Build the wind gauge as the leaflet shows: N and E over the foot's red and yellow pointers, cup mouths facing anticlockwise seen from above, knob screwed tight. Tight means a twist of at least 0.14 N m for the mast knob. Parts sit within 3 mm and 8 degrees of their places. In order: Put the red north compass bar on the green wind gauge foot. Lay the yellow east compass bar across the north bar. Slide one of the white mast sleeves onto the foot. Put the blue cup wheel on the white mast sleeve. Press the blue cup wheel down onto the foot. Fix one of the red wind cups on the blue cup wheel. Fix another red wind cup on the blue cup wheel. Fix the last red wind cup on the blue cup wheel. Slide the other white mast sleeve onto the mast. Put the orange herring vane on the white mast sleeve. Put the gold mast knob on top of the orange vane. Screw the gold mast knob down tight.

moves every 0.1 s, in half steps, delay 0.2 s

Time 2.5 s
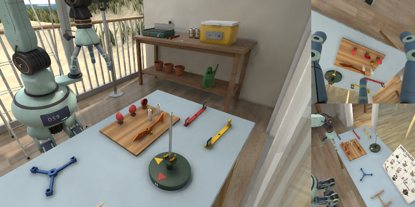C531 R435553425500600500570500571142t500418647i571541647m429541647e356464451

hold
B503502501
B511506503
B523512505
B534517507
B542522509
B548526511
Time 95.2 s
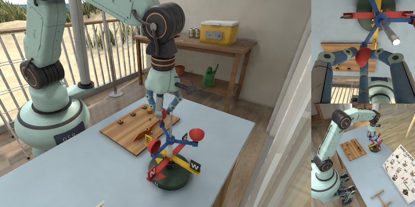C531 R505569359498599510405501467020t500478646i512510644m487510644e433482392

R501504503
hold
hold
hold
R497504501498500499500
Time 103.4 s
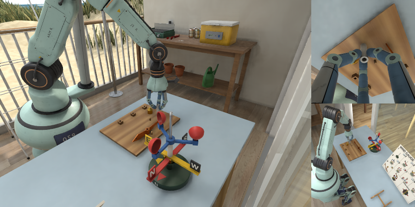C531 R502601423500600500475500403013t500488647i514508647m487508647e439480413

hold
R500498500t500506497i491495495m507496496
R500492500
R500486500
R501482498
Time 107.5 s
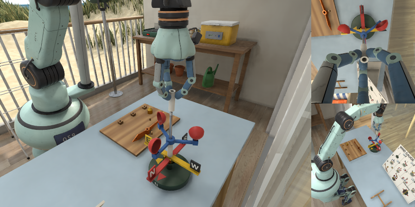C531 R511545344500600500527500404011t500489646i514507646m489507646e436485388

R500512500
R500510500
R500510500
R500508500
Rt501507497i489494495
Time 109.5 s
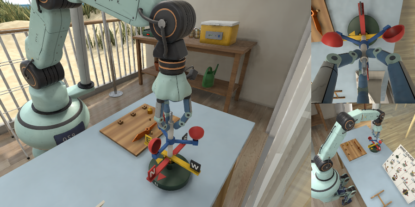C531 R511568344500600500527500404011t500489646i513508647m488506646e438487387

Rt500501500i499500500m501500500
Rt500498500i502501500m498501500
Rt500496500i503502500m497502500
Rt500488500i509505500m491505500
Rt500486500i510506500m490506500
Rt500490500i507504500
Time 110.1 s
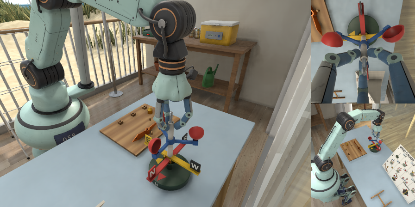C531 R511568344500600500527500404021t500483647i517510647m484509646e438487387

hold
Ri501500500
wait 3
R500494500
R500482500
R497472501
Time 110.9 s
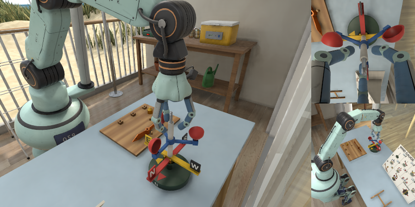C531 R511568344500600500527500404039t500473647i524514647m476513646e437487387

R497470501
R500468500
R502466501
R496466511
R487470529500498500500
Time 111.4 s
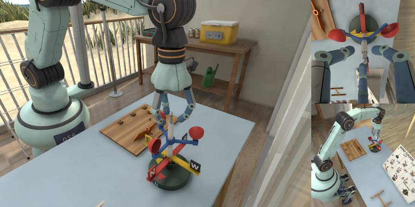C531 R511560344500600500527500404039t500473647i524514647m476513646e436485388

R477476555500494500500
R465484581500486500500
R458492595500478500500
R455500607500470500500
R456520605501468503500
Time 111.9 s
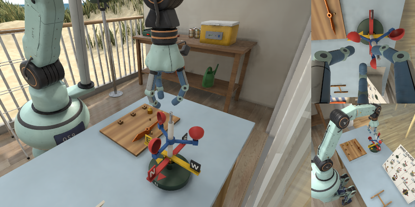C531 R505554358501600499534499406039t500473647i524514647m476514646e425475397

R459546596501468503500
R466574579502466501500
R472596558502466501500
R481606538502468501500
R488608525502470501500
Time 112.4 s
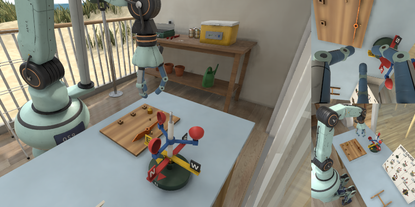C531 R494566384500600499562499421039t500473647i524514647m476514646e417470405

R494602517502476501500
R496590509501484498500
R499572504501492498500
R498552499
R499530497
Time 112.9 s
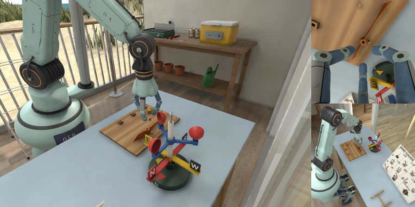C531 R491594389500600500577500437039t500473647i524514647m476514646e427475402

R501512498
hold
hold
R500512500
R500526500
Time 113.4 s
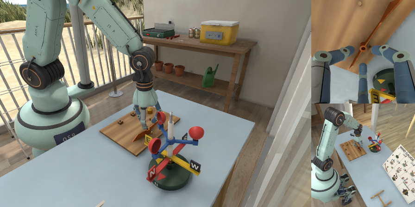C531 R491599389500600500578500437039t500473647i524514647m476514646e430476402

R502536501
R502538501
R500532500
R500524500
hold
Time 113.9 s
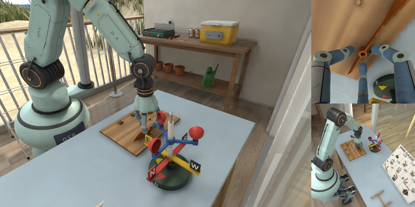C531 R491607389500600500578500437039t500473647i524514647m476514646e435480400

hold
R498500499
hold
R500500500t500505500i495497500m504498500
hold
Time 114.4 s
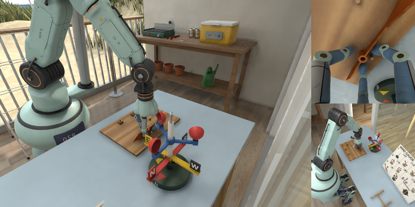C531 R491610389500600500578500437039t500473647i524514647m476514646e436481400

Rt500505500i495497500m504498500
Rt500505500i495497499m504498500
Rt500505500i495497500m504498500
Rt500505500i495497500m504498500
Rt500505500i496498500m504498500
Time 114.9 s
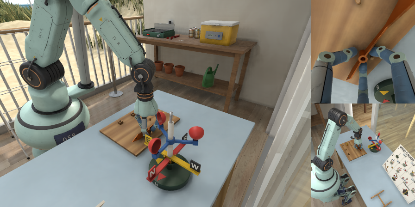C531 R491610389500600500578500437025t500480647i517510647m481511646e436481400

Rt500505500i495497500m504498500
Rt500501500i495497500m504497500
Rt500499500i500499500m504497500
Ri500500499m505497500
Rt500505498i494496497m503498498
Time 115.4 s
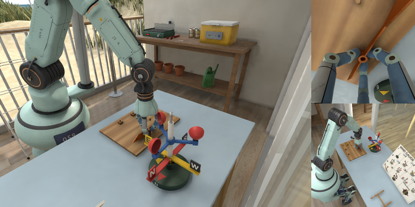C531 R491609389500600500578500437016t500484647i512508648m486509647e436481400

Rt500510496i488493494m507496495
Rt500511495i487493493m509495494
Ri489493494m509494495
Rt500509496m510494495
hold
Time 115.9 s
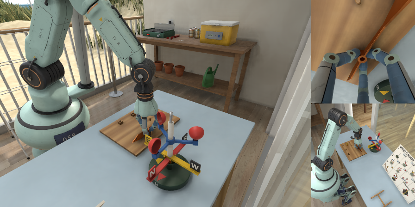C531 R491610389500600500578500437013t500485647i511507647m487508646e436481400

Rm510493494
R500498500
R500492500t500510496i489492494m511493494
R500484500
R500482500t500510495i488492493
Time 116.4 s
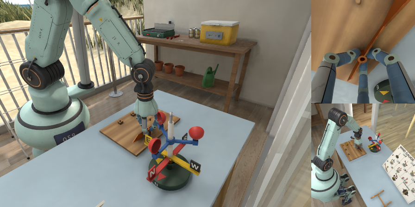C531 R491609389500600500578500437013t500485647i511507647m487508646e435480400

R500480500
R498468499
R500454496
R499430487
R496408477
